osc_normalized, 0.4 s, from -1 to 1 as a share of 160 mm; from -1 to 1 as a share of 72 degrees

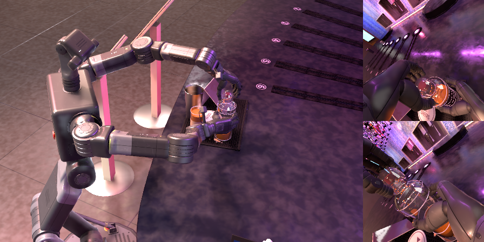R 637 -31 1117, 48 86 -19, 87 -49 0, 64, tips 16 9 125, 21 88 125, 4 88 125, -13 89 122, -27 87 109. L 639 -36 1217, 3 0 -100, -100 1 -3, 63, tips 15 -8 124, 21 -85 125, 4 -86 125, -12 -85 122, -28 -88 109. Camera -56 -1394 2239, 27 75 -61, 95 -31 3

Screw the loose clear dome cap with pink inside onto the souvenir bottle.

[0.000, -0.008, 0.000, 0.000, 0.000, 0.000, -0.03, 0.000, 0.000, 0.000, 0.000, 0.000, 0.000, 0.000, 0.000, 0.000, 0.000, 0.000, 0.000, 0.000, 0.000, 0.000, 0.004, -0.002, 0.000, 0.000, -0.002, 0.363, -0.30, 0.000, 0.000, 0.000, 0.000, 0.000, 0.000, 0.000, 0.000, 0.000, 0.000, 0.000, 0.000, 0.000, 0.000, 0.000]
